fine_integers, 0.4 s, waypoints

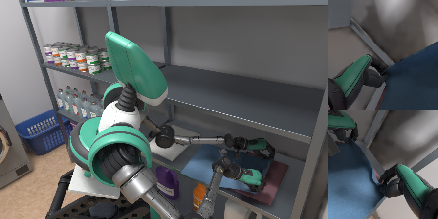R 652 -96 58, 30 0 -95, 94 -17 29, 2, tips 15 39 123, 23 57 125, 6 56 125, -11 43 56, -22 42 51. L 813 83 57, 63 -12 -77, -72 29 -63, 0, tips 16 -41 123, 24 -57 125, 7 -55 124, -10 -43 56, -22 -42 51. Camera 222 -805 872, 7 88 -47, 99 -12 -7
65240,-9622,5766,22412,18854,3445,249,1483,3928,12300,2337,5716,12502,558,5639,12472,-1053,4279,5593,-2199,4154,5076,81262,8270,5707,-14929,21046,-6663,22,1648,-4078,12305,2401,-5715,12534,653,-5485,12440,-1042,-4310,5568,-2186,-4188,5097

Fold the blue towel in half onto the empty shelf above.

64359,-10379,10979,20137,17887,5837,0,1655,5282,11797,2190,4892,12198,591,5048,12211,-1075,4302,5572,-2131,4094,5127,77835,7343,11637,-14649,21599,-7854,0,1665,-5354,11792,2215,-4913,12256,524,-4968,12199,-1064,-4345,5539,-2109,-4101,5176
